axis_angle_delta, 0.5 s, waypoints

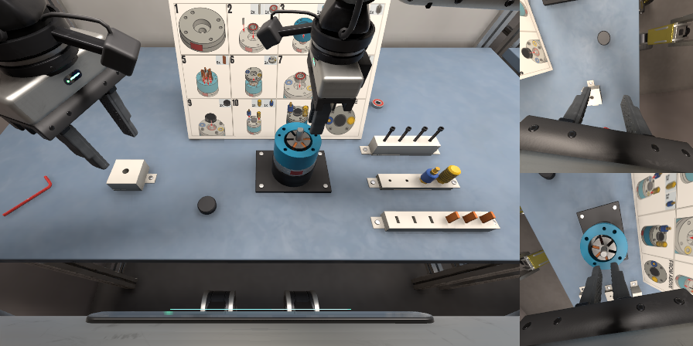R 391 -94 155, 0 0 -100, 100 -1 0, 16. L 313 200 192, 0 0 -100, -93 36 0, 50. Base. Head 0 57. Camera 110 0 435, 54 0 -84, 0 -100 0

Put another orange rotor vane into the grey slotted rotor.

right position: -4.5 -10.0 0.3; rotation: 0.00 0.00 -1.00 33.9; gripper: 1.3
left position: 0.0 0.0 0.0
base: 0.0 0.0 0.0
head: 0.0 -0.1
